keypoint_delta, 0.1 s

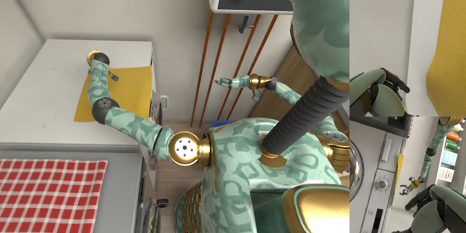R 215 580 581, -63 42 65, -77 -38 -51, 28, tips 13 11 104, 13 68 106, 5 37 62. L -341 532 610, -65 74 13, -2 15 -99, 32, tips 12 -9 105, 13 -70 105, 5 -37 62. Camera 1439, 2 83 56, 100 -2 0

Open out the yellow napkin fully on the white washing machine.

R500500500504502503497499498t500500500i500501500m500500500 L520488493512507497501505487t500500500i500500500m500500500
